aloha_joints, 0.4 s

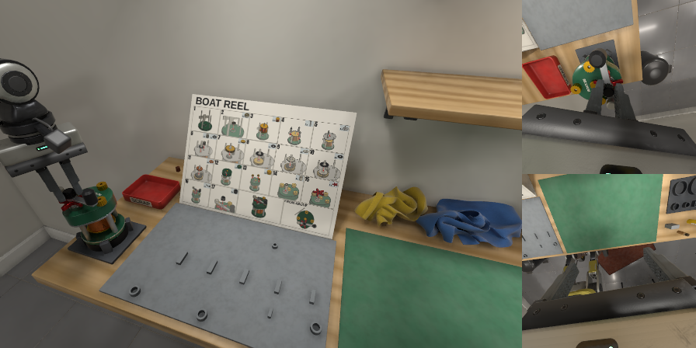R joints 131 64 -98 100 -66 115 -140, 370 -330 362, 0 0 -100, 0 -100 0, 110. L joints 116 78 -115 91 95 -90 -110, 412 470 167, 0 0 -100, -85 52 -1, 19. Torso joints 418. Base. Head 13 36. Camera 125 20 481, 79 18 -58, 23 -97 0
[2.021, 1.360, -2.006, 1.583, 1.666, -1.571, -1.917, 0.17, 2.290, 1.123, -1.705, 1.750, -1.151, 2.015, -2.439, 1.00, 0.418, 0.000, 0.000, 0.000, 0.229, 0.621]

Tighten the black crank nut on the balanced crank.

[2.011, 1.369, -1.993, 1.583, 1.659, -1.577, -2.553, 0.00, 2.290, 1.122, -1.705, 1.750, -1.151, 2.015, -2.439, 1.00, 0.418, 0.000, 0.000, 0.000, 0.228, 0.621]
